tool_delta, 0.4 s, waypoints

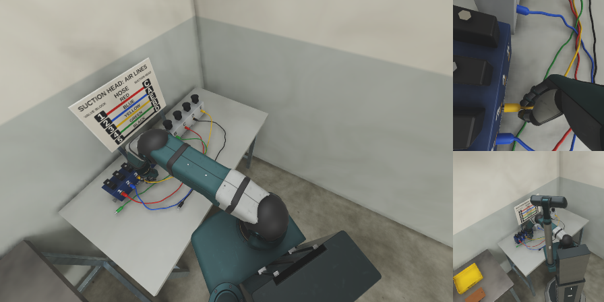R -450 885 407, -61 76 -22, 67 64 37, 7, tips 15 35 124, 24 56 126, 7 57 126. Base. Head -27 56. Camera 935, 0 82 57, 100 0 0

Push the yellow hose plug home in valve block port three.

R500500500500500500493t500507500i500490499m500490499 B500500500
